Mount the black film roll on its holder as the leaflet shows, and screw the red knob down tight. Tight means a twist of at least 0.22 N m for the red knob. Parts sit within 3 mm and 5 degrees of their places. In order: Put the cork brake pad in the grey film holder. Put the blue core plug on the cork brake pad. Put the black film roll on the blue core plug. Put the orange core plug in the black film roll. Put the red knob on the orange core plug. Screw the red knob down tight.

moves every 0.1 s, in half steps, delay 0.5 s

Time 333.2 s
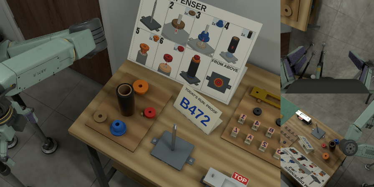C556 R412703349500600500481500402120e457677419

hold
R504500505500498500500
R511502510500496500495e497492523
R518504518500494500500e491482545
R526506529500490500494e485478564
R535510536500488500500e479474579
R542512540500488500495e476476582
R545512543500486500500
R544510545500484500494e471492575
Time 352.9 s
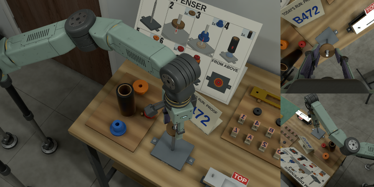C556 R518708361500600499532499405046e455672421

hold
hold
R498502499
R498508499
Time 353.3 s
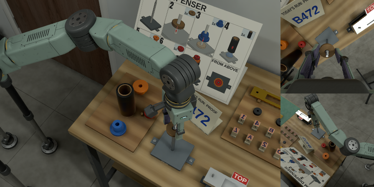C556 R518709361500600499532499405046e455673421

R500510500
R500512500
R500512500
R498510499
R498510499
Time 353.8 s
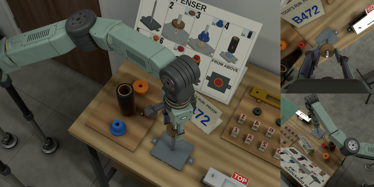C556 R518709361501600499532499405046e455673422

R500512500
R500512500
R500512500
R498512499
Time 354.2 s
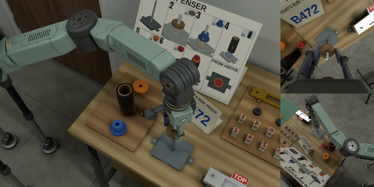C556 R518712361500600499532499405046e455674422

R498510499
R500510500
R500512500
R500512500
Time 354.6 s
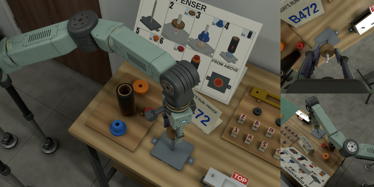C556 R518714361500600499532499405046e456675423

R498510499
R498510499
R500510500
R500512500
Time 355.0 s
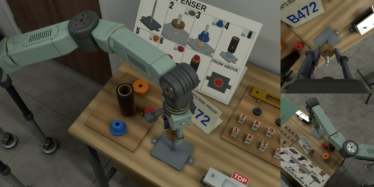C556 R518716361500600499532499405046e456676424

R500512500
R498510499
R498510499
R500512500
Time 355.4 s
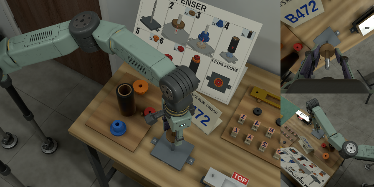C556 R518719361501600499532499405046e456677425

R500512500
R500510500
R498510499
R498512499
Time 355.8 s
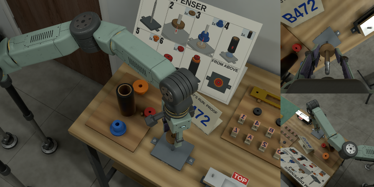C556 R518721361501600499532499405046e456678425

R500512500
R500508500
R500504500
hold
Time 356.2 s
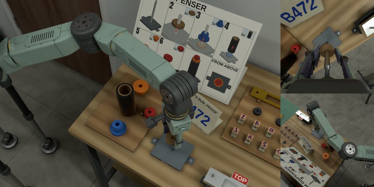C556 R518723361500600499532499405046e457680426

hold
hold
R498500499500500500514
R500500500500500500512
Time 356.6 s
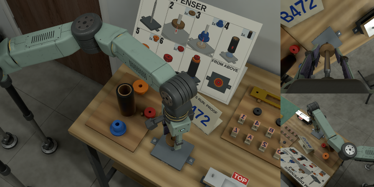C556 R518725361500600499532499405046e457681426

hold
R500500500
hold
hold
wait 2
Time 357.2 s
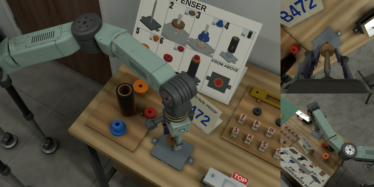C556 R518725361500600499532499405050e457681426

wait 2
R498498499
R496492498
R492486498
R488478496
R483474494502500501500
R477472493
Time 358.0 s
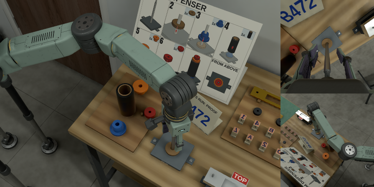C556 R518725361500600499532499405058e457681426

R471472490
R469476491
R467478490
R471480492
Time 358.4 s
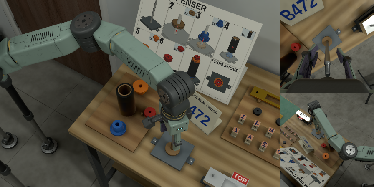C556 R516722360500600499532499405058e457679427

R476484494
R481490497
R487494498
hold
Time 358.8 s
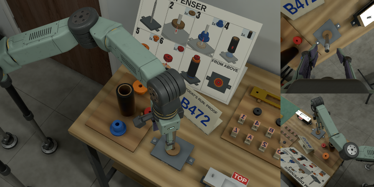C556 R509716358500600500532500405058e456676427

hold
hold
R491502504500496500500
R481504511500492500503
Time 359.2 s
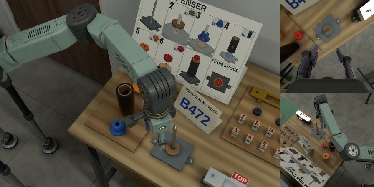C556 R504713357500600500532500405058e455674429

R472506519500488500500
R464510526499484502495
R454512533499480502500
R448514536500476500492
R445514537500476500500
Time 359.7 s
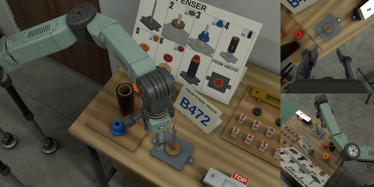C556 R503713357500600500533500406058e454674430

R446514535499478502500
R446516535499478502500
R449518534501478503496
R456526533501480503500
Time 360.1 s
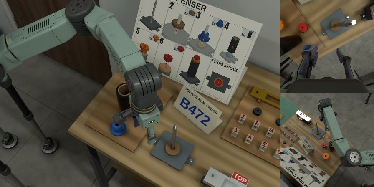C556 R495715363500600500544500410055e452674440

R460536534499486502500
R469540529499492502500
R479538523501494503500
R486532518502496501500
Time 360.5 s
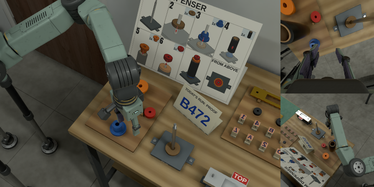C556 R483718370501600499559499419052e447674452

R492522512500498500503
R495512506
hold
R500500500500500500495
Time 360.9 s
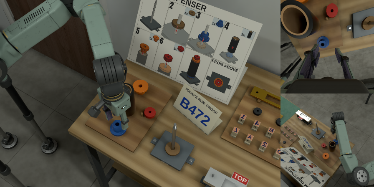C556 R475725377500600499568499427048e443676462

hold
hold
hold
R500502500500498500500
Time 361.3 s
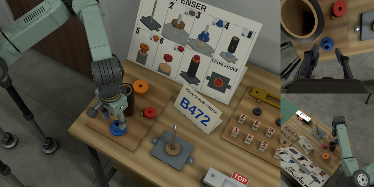C556 R473731380500600499569499428051e442679465

R502504501500494500500
R502508501502492501500
R499510502502488501500
R499512502500486500500
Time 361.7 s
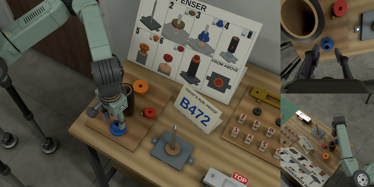C556 R473731380500600499569499428046e442679465

R500514500500484500500
R500518500500484500500
R502518501500486500500
R502516501500488500500
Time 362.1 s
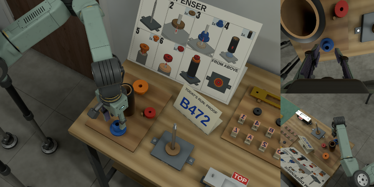C556 R473732380500600500572500431046e442679465

R500514500500492500500
R500512500500496500500
R500510500
hold
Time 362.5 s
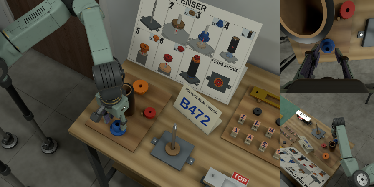C556 R473735380500600500580500439046e442679465

hold
hold
R500500500500500500482
hold
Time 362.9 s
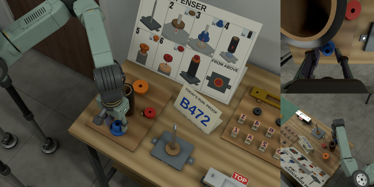C556 R473738381500600500583500445046e442680465

hold
hold
hold
hold
hold
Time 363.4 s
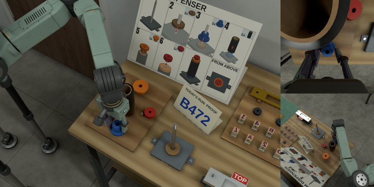C556 R473739381500600500583500445045e442680465

hold
hold
hold
hold
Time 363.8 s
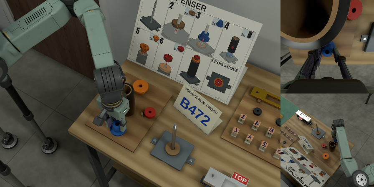C556 R473739381500600500583500445036e442680465

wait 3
R501490498
R501480498
R499468497
R497456496
R502446492501500498500
R506440488501502498500
R510436485500506500500
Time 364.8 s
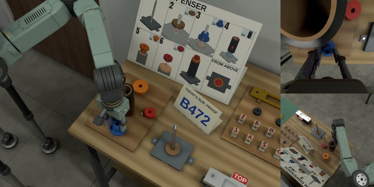C556 R473737380500600500583500445035e442680465

R510438480500508500500
R514440478500508500500
R515442476500508500500
R516440474500510500500
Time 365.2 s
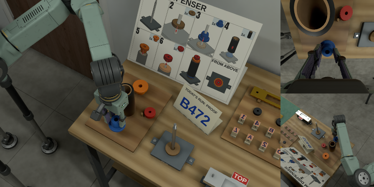C556 R473727379501600500583500445035e442676464

R516442474500512500500
R523448478500514500500
R532454481500516500500
R543462482501520498500
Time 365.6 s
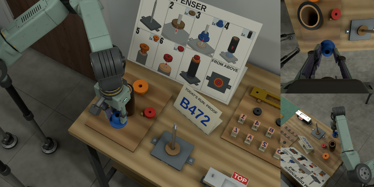C556 R476713375500600500580500440035e443670458

R550464481501524498500
R551470484501524498500
R555472485499524497500
R557474485498526499500
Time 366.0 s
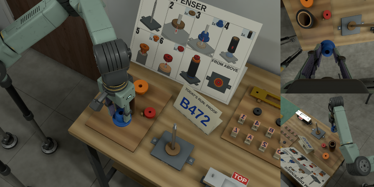C556 R480701370500600500574500432035e445665450

R559478485500524500500
R562482485501524498500
R563488487499522497500
R563498492502518496500
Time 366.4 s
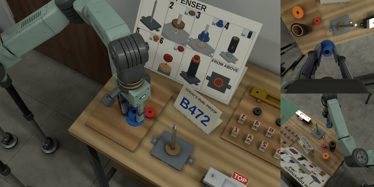C556 R491693366500600500561500420035e448663440

R562506494502516496500
R551514493499514497500
R539518493499510497500
R520522497
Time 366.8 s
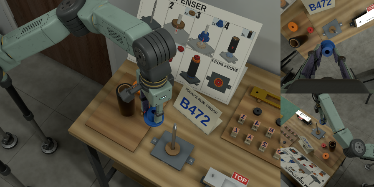C556 R504689362499600500545500411035e451663427

R505522498501502498500
hold
R499504502
hold
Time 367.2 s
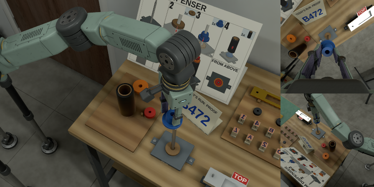C556 R516690361500600500534500406035e452664414

R502500501
hold
hold
hold
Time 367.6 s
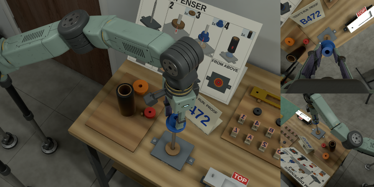C556 R518694360501600500532500405035e453666414

R497502501
R497506501
R499508502
R500508500
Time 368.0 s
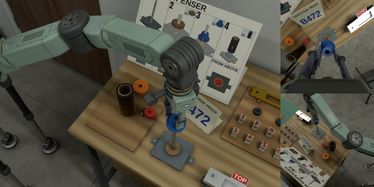C556 R518694361500600500532500405035e453666414

R500508500
R500508500
R500508500
R500510500
R500510500
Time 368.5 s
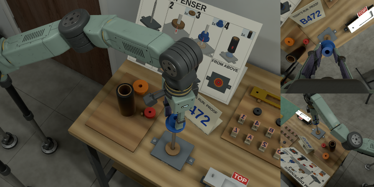C556 R518695361501600500533500405035e453666415

R500508500
R500506500
R500506500
R500504500
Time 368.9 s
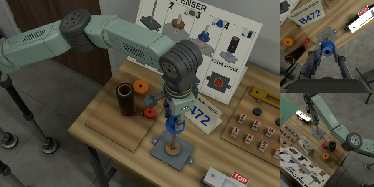C556 R518697361501600500532500405035e453667416

R500502500
hold
hold
R500500500
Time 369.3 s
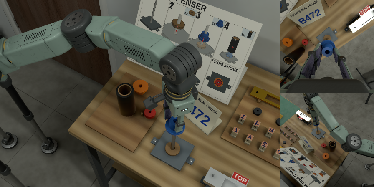C556 R518699361501600500532500405035e454668417

R500502500
R500504500
R500506500
hold
R500504500
R500504500
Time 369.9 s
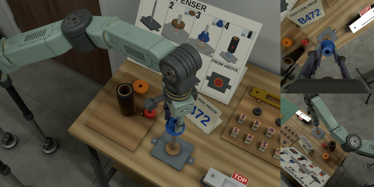C556 R518699361501600500533500405035e454669417

R500506500
R500506500
R500504500
R500504500
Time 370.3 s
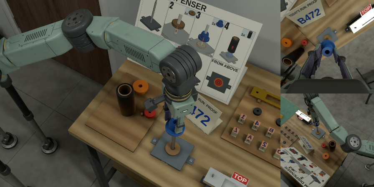C556 R518700361501600500533500405035e454669418

R500504500
R500504500
R500504500
R500504500
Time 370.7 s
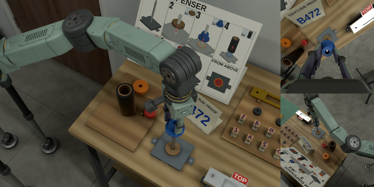C556 R518702361501600500533500405035e454670418

R500504500
R500506500
R500508500
R500510500
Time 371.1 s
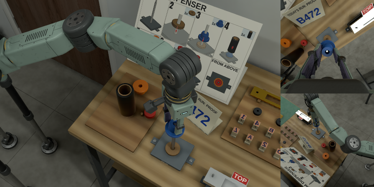C556 R518702361501600500532500405035e454670419

R500510500
R500510500
R500510500
R500512500
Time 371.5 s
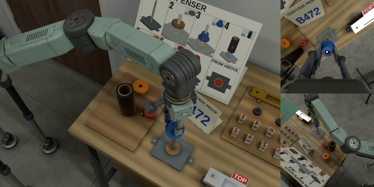C556 R518704361501600500532500405035e455671419

R500512500
R500510500
R500510500
R500510500
